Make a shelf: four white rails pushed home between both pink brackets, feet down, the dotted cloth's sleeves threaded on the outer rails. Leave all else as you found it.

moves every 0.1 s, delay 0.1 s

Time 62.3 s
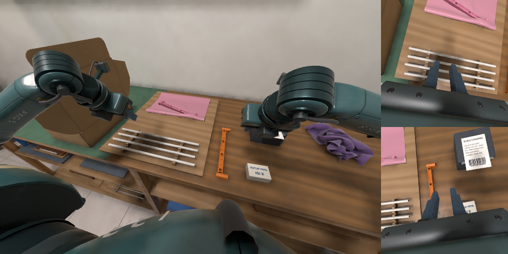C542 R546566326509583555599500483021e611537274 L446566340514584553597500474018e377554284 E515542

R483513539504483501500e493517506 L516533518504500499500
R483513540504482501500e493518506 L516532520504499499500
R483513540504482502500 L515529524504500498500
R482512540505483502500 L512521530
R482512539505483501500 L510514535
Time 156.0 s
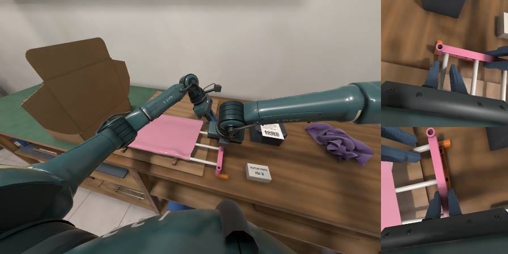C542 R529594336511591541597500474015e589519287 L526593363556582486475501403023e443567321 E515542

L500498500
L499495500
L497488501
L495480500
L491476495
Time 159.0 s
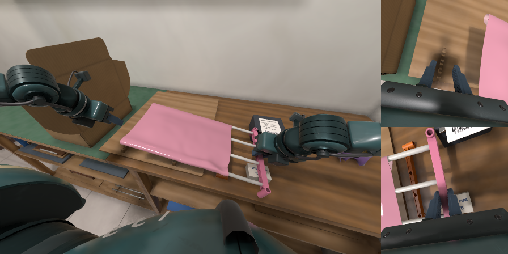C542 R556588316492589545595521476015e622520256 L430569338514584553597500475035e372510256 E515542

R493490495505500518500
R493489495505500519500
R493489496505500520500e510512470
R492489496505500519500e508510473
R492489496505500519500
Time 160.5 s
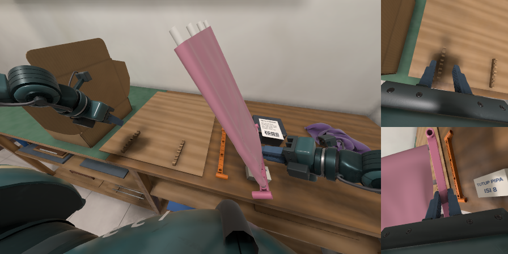C542 R548575311438551560554583485015e633535224 L430570339514584553597500474035e372510256 E515542

hold
B499501500
B498501500
hold
B499500500
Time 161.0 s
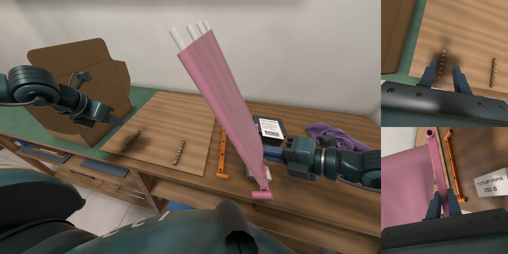C542 R548575311438551560554583485015e633535224 L430570339514584553597500474035e372510256 E515542

hold
B499500500
hold
B498501500
hold
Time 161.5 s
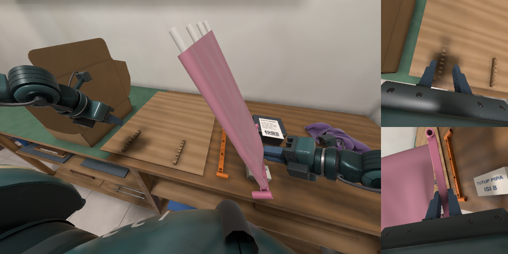C542 R548576311438551560554583485015e633535224 L430570339514584553597500474035e372510256 E515542

B498501500
B497501500
B497501500
B497501500
B497502500
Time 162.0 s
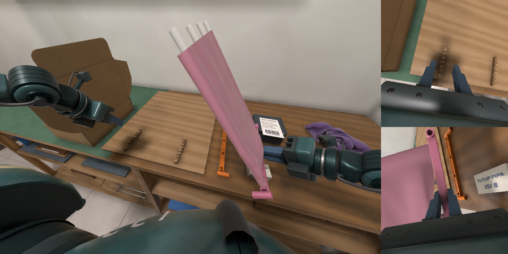C542 R548575311438551560554583485015e633535224 L430570339514584553597500474035e372510256 E515542

B497502500
B496502500
B496501500
B496501500
B496502500
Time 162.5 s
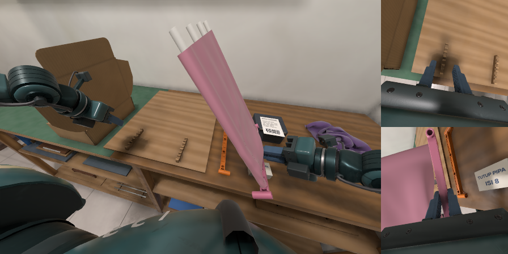C542 R548576311438551560554583485015e633535224 L430570339514584553597500474035e372510256 E515542

B495502500
B495502500
B495502500
B495502500
B495502500
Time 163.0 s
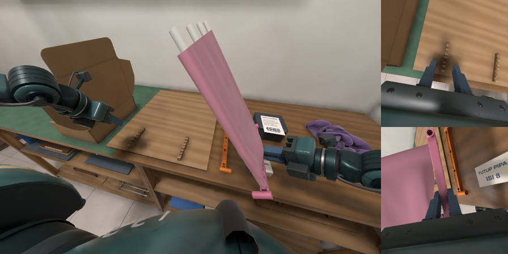C542 R548576311438551559554583485015e633535224 L430570339514584553597500474035e372510256 E515542

B495502500
B495502500
B495502500
B495502500
B495503500
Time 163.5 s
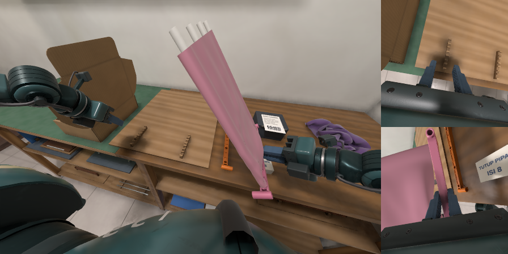C542 R548576311438551560554583485015e633535224 L430570339514584553597500474035e372510256 E515542

B496503500
B496502500
B495501500
B495502500
B496502500
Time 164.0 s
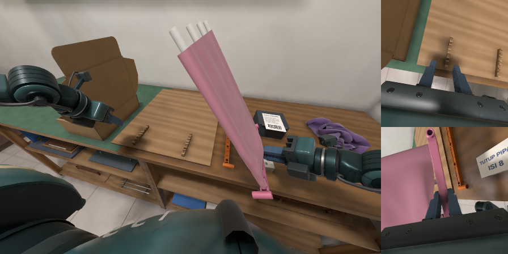C542 R548576311438551559554583485015e633535224 L430570339514584553597500474035e372510256 E515542

B496502500
B496502500
B496502500
B496501500
B497501500
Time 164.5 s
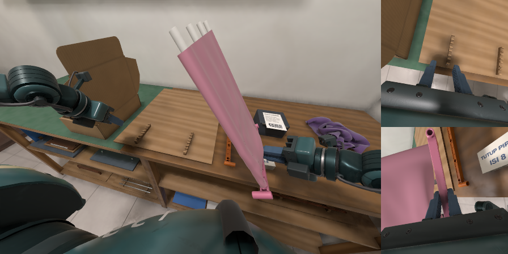C542 R548575311438551560554583485015e633535224 L430570339514584553597500474035e372510256 E515542

B497501500
B497501500
B497501500
hold
B498501500
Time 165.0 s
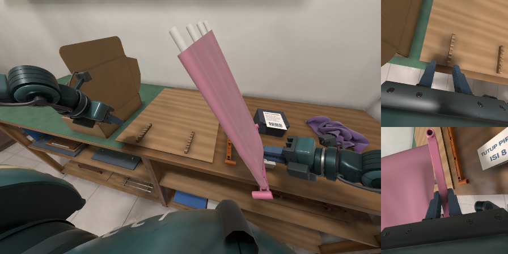C542 R548575311438551560554583485015e633535224 L430570339514584553597500474035e372510256 E515542

hold
hold
B499501501
hold
hold
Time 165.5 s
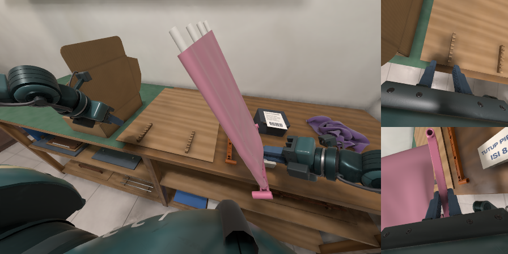C542 R548576311438551559554583485015e633535224 L430570339514584553597500474035e372510256 E515542

hold
B498500499
B497501500
B496502500
B495503500
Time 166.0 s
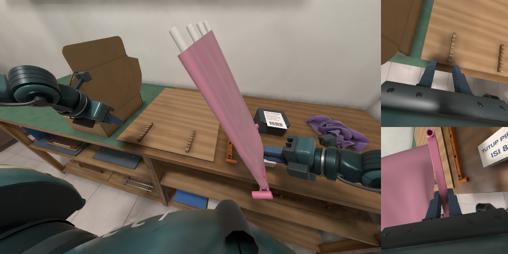C542 R548575311438551560554583485015e633535224 L430570339514584553597500474035e372510256 E515542

B493503500
B492503500
B492503500
B491504500
B491504500
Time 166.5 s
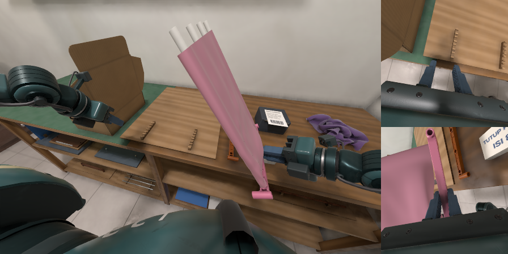C542 R548576311438551560554583485015e633535224 L430570339514584553597500474035e372510257 E515542

B491504500
B491504500
B490504500
B491504500
B491504500
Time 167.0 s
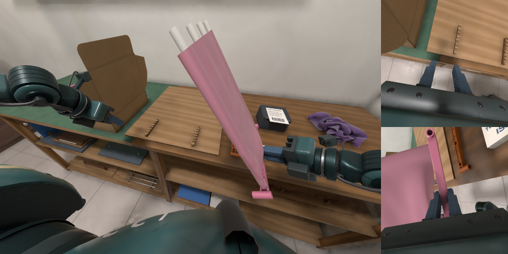C542 R548575311438551560554583485015e633535224 L430570339514584553597500474035e372510257 E515542

B492503500
B493503500
B494502500
B495502500
B496502500
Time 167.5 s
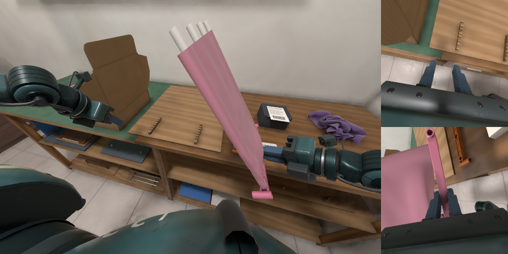C542 R548576311438551560554583485015e633535224 L430570339514584553597500474035e372510256 E515542

hold
B499501500
hold
B498500500
B497501500
B496502500
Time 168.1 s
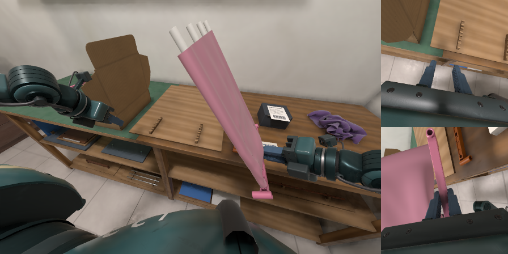C542 R548576311438551559554583485015e633535224 L430570339514584553597500474035e372510256 E515542

B495502500
B494502500
B493503500
B492504501
B491504501
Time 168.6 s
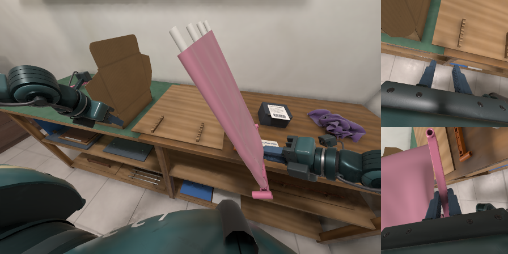C542 R548576311438551559554583485015e632535224 L430570339514584553597500474035e372510256 E515542

B491504500
B491504499
B491504500
B490504500
B490504500
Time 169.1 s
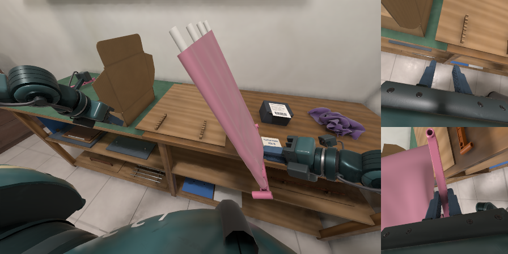C542 R548576311438551559554583485015e633535224 L430570339514584553597500474035e372510256 E515542

B491503500
B492503500
B493503500
B494503500
B495503500
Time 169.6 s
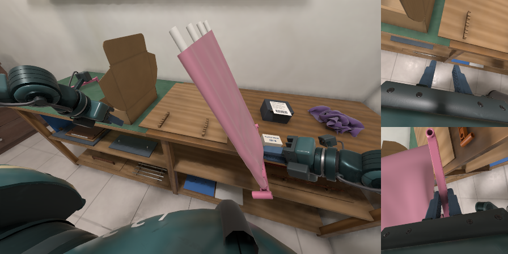C542 R548576311438551560554583485015e633535224 L430570339514584553597500474035e372510256 E515542

B496502500
B497501500
B498500500
hold
B499501500
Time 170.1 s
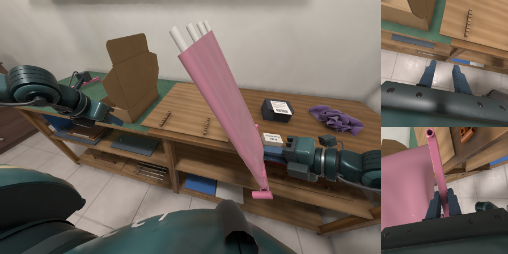C542 R548576311438551560554583485015e633535224 L430570339514584553597500474035e372510256 E515542

B498501500
B496502500
B495502500
B494503500
B493503501
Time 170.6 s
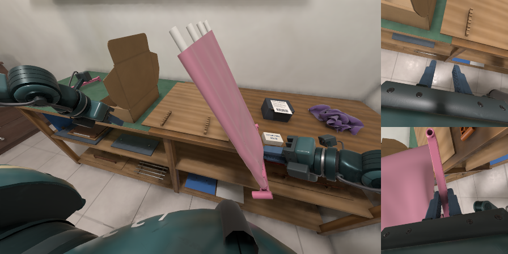C542 R548576311438551559554583485015e633535224 L430570339514584553597500474035e372510256 E515542

B492503500
B492503500
B492504500
B491504500
B490504500
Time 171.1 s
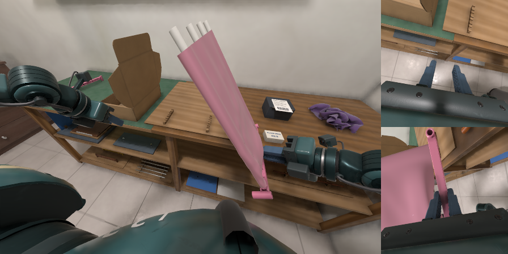C542 R548576311438551559554583485015e633535224 L430570339514584553597500474035e372510256 E515542

B490504500
B491504500
B491504500
B492504500
B492503500
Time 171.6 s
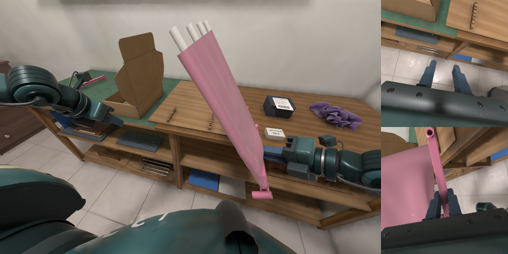C542 R548576311438551559554583485015e633535224 L430570339514584553597500474035e372510256 E515542

B493503500
B494502500
B495502500
B497502500
B498501500
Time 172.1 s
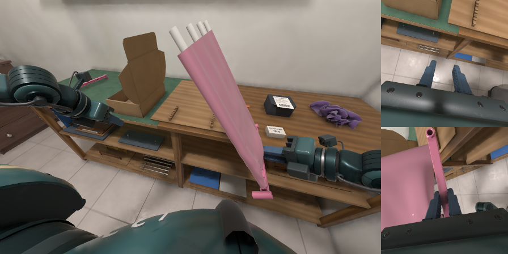C542 R548576311438551560554583485015e633535224 L430570339514584553597500474035e372510256 E515542

hold
B498500500
B497501500
B495503500
B493504500
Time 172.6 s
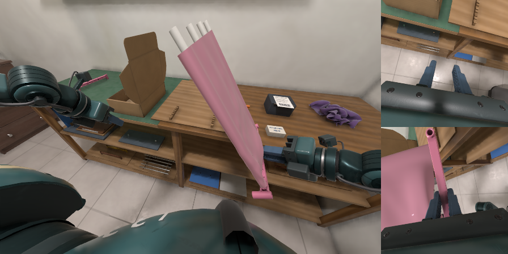C542 R548576311438551559554583485015e633535224 L430570339514584553597500474035e372510256 E515542

B491504500
B492503501
B494502501
B496502500
hold
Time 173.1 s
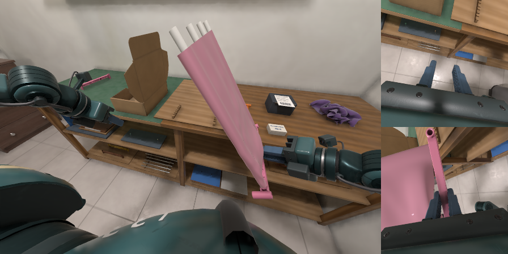C542 R548575311438551560554583485015e633535224 L430570339514584553597500474035e372510256 E515542

hold
B500501500
B500502500
B500503500
B500504500
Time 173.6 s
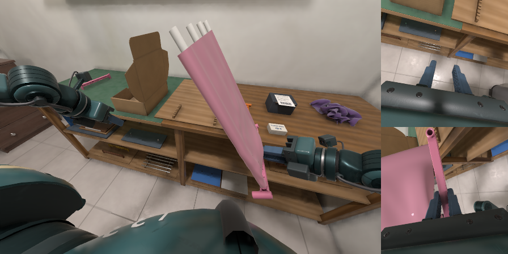C542 R548576311438551559554583485015e632535224 L430570339514584553597500474035e372510256 E515542

B500505500
B500506500
B500507500
B500508500
B500509500
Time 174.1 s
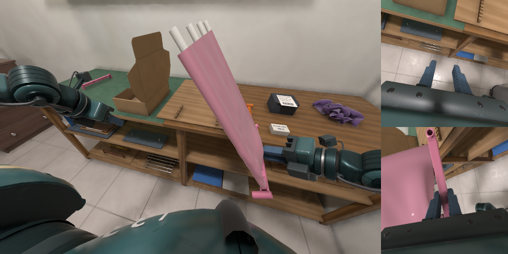C542 R548576311438551560554583485015e633535224 L430570339514584553597500474035e372510256 E515542

B500509500
B500509500
B500509500
B500510500
B500511500
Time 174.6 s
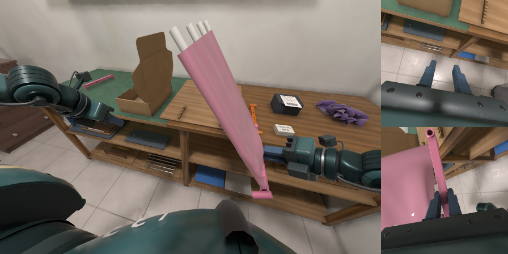C542 R548576311438551560554583485015e632535224 L430570339514584553597500474035e371510256 E515542

B500511500
B500510500
B500510500
B500511499
B500511499
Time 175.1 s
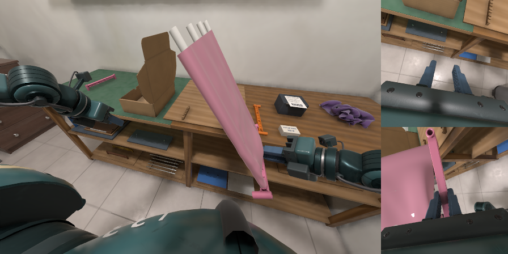C542 R548576311438551560554583485015e633535224 L430570339514584553597500474035e372510256 E515542

B500510500
B500509500
B500509500
B500509500
B500508500
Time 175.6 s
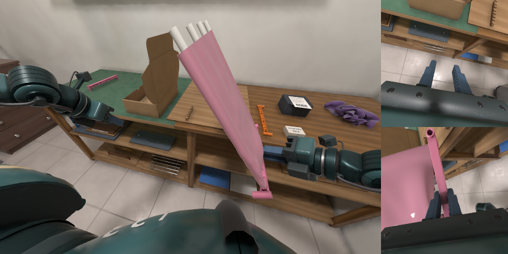C542 R548576311438551560554583485015e633535224 L430570339514584553597500474035e372510256 E515542

B500507500
B500507500
B500506500
B500505500
B500504500
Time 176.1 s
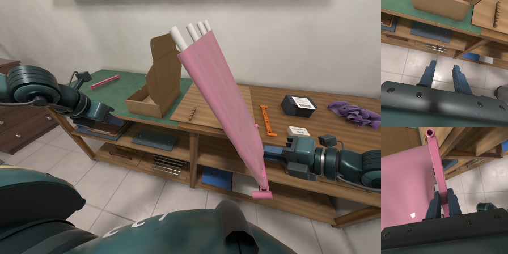C542 R548575311438551559554583485015e633535224 L430570339514584553597500474035e372510256 E515542

B500503500
B500502500
hold
B500501500
hold
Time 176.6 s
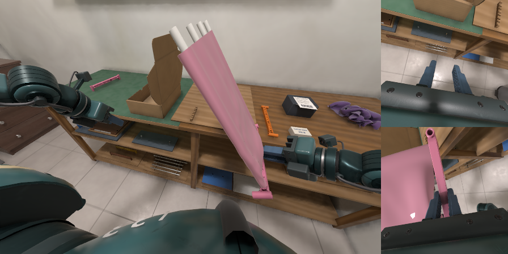C542 R548576311438551560554583485015e633535224 L430570339514584553597500474035e372510256 E515542

B500502500
B500503500
B500504500
B500504500
B500505500
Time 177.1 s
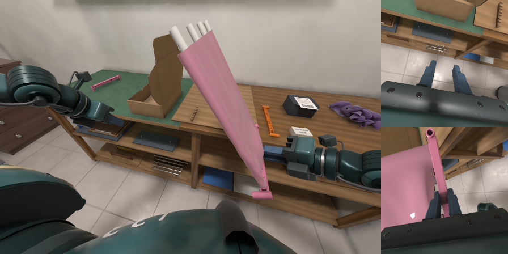C542 R548576311438551559554583485015e633535224 L430570339514584553597500474035e372510256 E515542

B500506500
B500507500
B500507500
B500508500
B500509500
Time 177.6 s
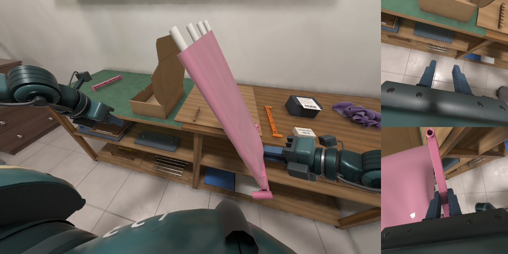C542 R548576311438551560554583485015e632535224 L430570339514584553597500474035e372510256 E515542

B500509500
B500509500
B500510500
B500510500
B500511500
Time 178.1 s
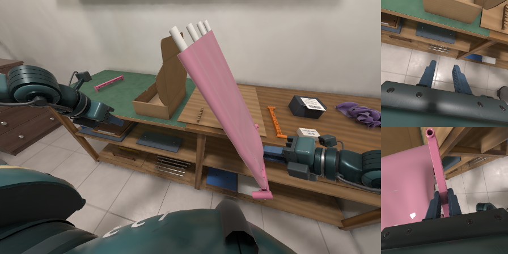C542 R548576311438551560554583485015e632535224 L430570339514584553597500474035e371510256 E515542

B500511500
B500511500
B500510500
B500510499
B500510499
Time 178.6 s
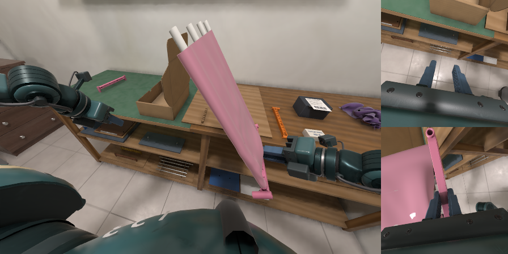C542 R548576311438551560554583485015e632535224 L430570339514584553597500474035e371510256 E515542

B500510500
B500510500
B500510500
B500509500
B500508500
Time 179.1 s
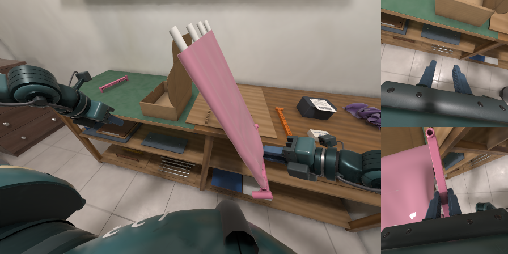C542 R548576311438551560554583485015e632535224 L430570339514584553597500474035e371510256 E515542

B500508500
B500507500
B500506500
B500506500
B500505500
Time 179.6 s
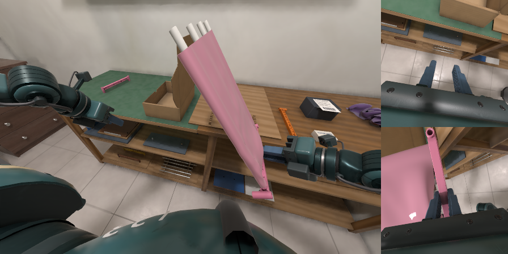C542 R548576311438551560554583485015e633535224 L430570339514584553597500474035e372510256 E515542

B500504500
B500503500
hold
B500501500
hold
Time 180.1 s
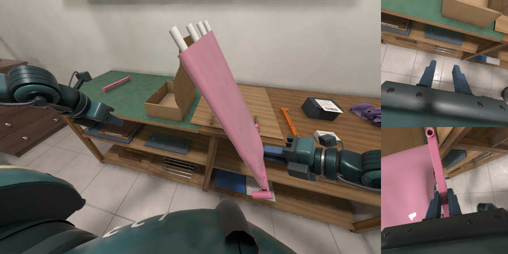C542 R548575311438551559554583485015e633535224 L430570339514584553597500474035e372510256 E515542

B500501500
B500502500
B500503500
B500503500
B500504500
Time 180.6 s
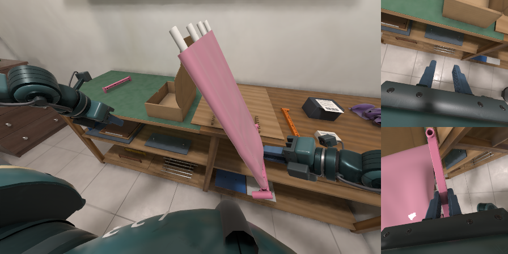C542 R548576311438551559554583485015e633535224 L430570339514584553597500474035e372510256 E515542

B500505500
B500506500
B500507500
B500508500
B500508500
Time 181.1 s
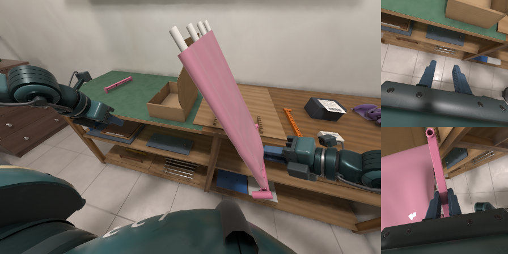C542 R548576311438551560554583485015e633535224 L430570339514584553597500474035e372510256 E515542

B500508500
B500509500
B500510500
B500510500
B500510500
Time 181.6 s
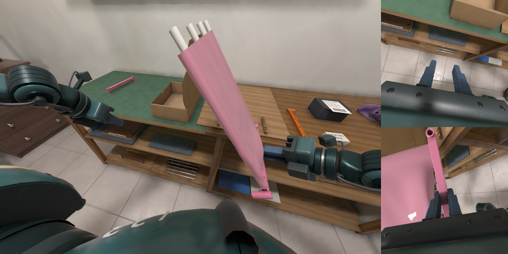C542 R548576311438551560554583485015e633535224 L430570339514584553597500474035e373510256 E515542

B500510500
B500511500
B500511500
B500511499
B500510499
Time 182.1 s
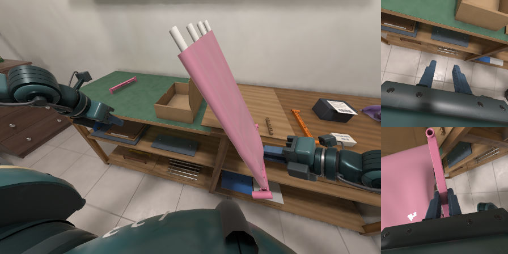C542 R548575311438551560554583485015e633535224 L430570339514584553597500474035e373510256 E515542

B500510500
B500510500
B500510500
B500510500
B500509500
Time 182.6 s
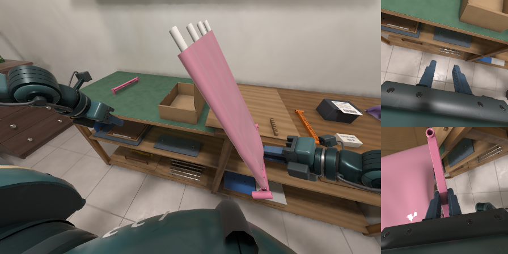C542 R548576311438551560554583485015e633535224 L430570339514584553597500474035e372510256 E515542

B500508500
B500508500
B500507500
B500506500
B500506500
